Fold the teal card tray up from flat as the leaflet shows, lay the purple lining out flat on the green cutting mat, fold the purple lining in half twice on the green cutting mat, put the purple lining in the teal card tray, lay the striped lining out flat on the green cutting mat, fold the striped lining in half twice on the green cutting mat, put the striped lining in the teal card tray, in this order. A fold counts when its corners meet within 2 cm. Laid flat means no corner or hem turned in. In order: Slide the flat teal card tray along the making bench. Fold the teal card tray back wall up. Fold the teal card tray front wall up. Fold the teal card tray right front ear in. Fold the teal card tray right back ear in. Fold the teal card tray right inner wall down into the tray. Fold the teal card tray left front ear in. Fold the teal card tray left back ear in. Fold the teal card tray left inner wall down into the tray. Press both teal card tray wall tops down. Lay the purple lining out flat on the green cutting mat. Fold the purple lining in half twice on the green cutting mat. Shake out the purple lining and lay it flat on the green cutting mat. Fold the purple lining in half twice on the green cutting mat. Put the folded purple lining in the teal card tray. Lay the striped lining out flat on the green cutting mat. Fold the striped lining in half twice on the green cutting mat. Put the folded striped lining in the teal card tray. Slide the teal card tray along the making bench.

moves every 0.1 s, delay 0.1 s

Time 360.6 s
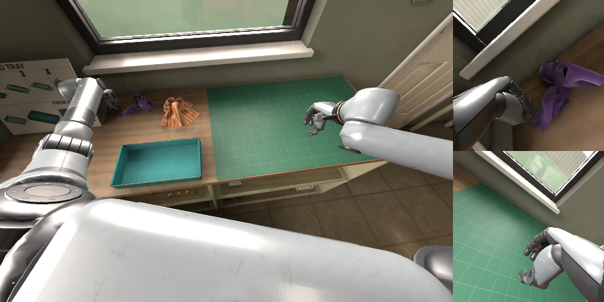C560 R576609335501600501508499600031t517523624i526571624m506570625r485571621e629540240 L358644397498600503519503402000t515452622i524449624m506449624r487448621e401585293 E510560

Lt503488495i499509496m500505498
Lt503490496i499509497m500504498
Lt503489496
Lt503490496
Lt502493497i499506497m500503498
Lt502495498i500505497
Lt503493497i500506497
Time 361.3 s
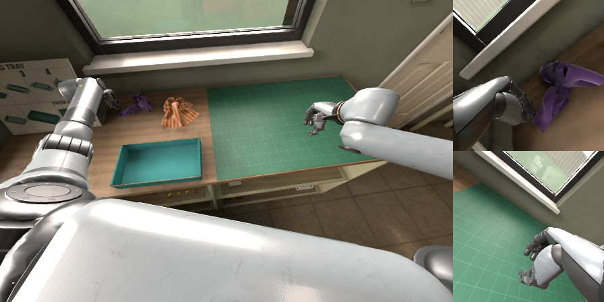C560 R576609335501600501508499600031t517523624i526571624m506570625r485571621e629540240 L358644397498600503519503402000t515453622i524449625m506449625r487448621e401585293 E510560

Lt504484493i499511495m500506497
Lt504480491i499514494m500507497
Lt504480491
Lt504485493i499512495m500506497
Lt503491497i499508497m500504498
Lt503492497
Lt503492497i499508497
Lt502495498i500506498m500503499
hold
Lm500503498
Lt502495498m500503498
Lt502494498
Lt503491497i499508497m500504498
Lt503491496
Lt502492497i499507497m500503498
Lt502494497
Lt503490496i499508496m500504498
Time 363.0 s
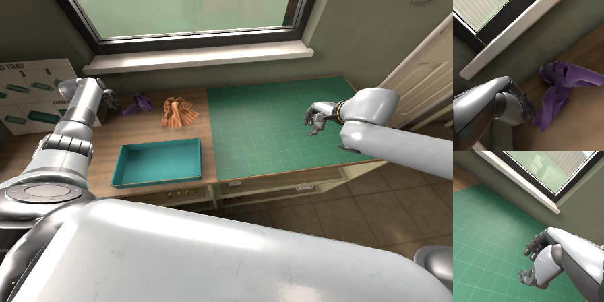C560 R576609335501600501508499600031t517523624i526571624m506570625r485571621e629541240 L358644397498600503519503402000t516453622i524449624m506449624r487448621e401585293 E510560

Lt503487495i499510496m500505498
Lt504483492i499512494m500506497
Lt504485493i499511495
Lt503490496i499509497m500504498
Lt504486494i499511496m500506497
Lt503488495i499510496
Lt503492497i499508497m500504498
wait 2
Lt503493497i499507497
Lm500503498
Lt503492497
Lt503487495i499510496m500505498
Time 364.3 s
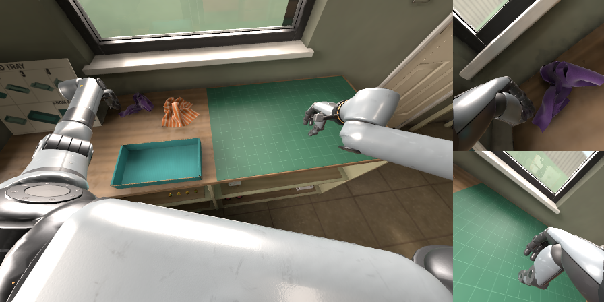C560 R576609335501600501508499600031t517523624i526571624m506570625r485571621e629541240 L358644397498600503519503402000t516453622i524449625m506449624r487448621e401585293 E510560

Lt504485493i499511495m500506497
Lt503487495i499510496m500505498
Lt503492496i499507497m500502498r500498500
L501500500500498500500t502508501i501490501m500490500r499492500
L502500500500495500500t500529503i502475502m500480501r498475501
L502501499499492500500t499532503i503473501m500471500r497471500
L502500499499490500500t501529501i502483499r498479499
L503500500500489500500t501515499i501489498
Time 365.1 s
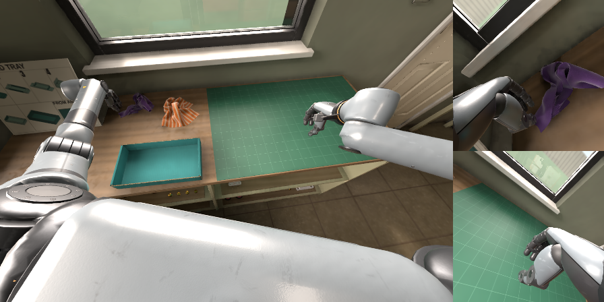C560 R576609335501600501508499600031t517523624i526571624m506570625r485571621e629540240 L358644397498600502527503404036t515478625i526425626m506426625r485423622e401587292 E510560

L504501500500488500500
L503502500500488500500r500499500
L502504500499488500500
L502506500499488500500
L502507500500488500500
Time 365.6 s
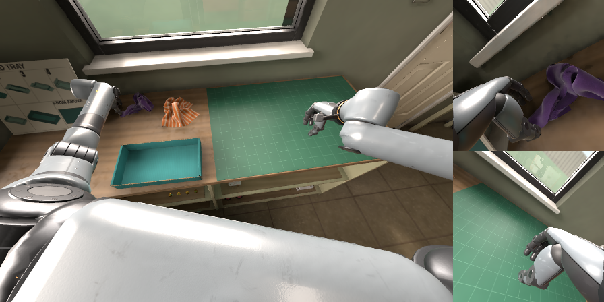C560 R576609335501600501508499600031t517523624i526571624m506570625r485571621e629541240 L360645396498600501546502411053t517488623i527418625m506418624r484418621e403589291 E510560

L501508500500489500500
L500507500500492501500
L501507500500494501500
L500505500500496500500
hold
